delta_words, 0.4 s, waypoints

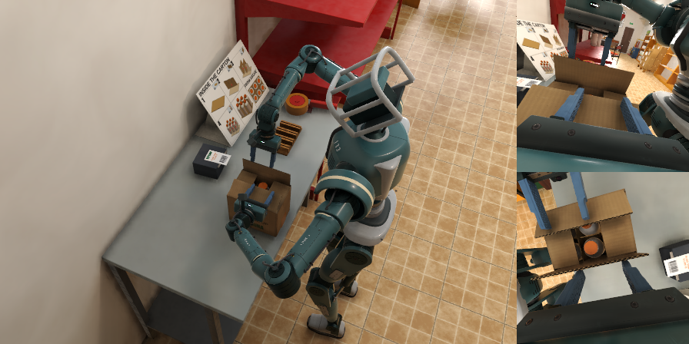R -1 1341 1129, -11 97 -24, -91 0 42, 66. L -2 1364 1009, 41 17 89, 91 1 -42, 66. Base. Camera 2432, -1 78 63, 100 1 0

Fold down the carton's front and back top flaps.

R left 5 down 1 near 10 tipaway 0 L down 2 tipaway 0 B500500500
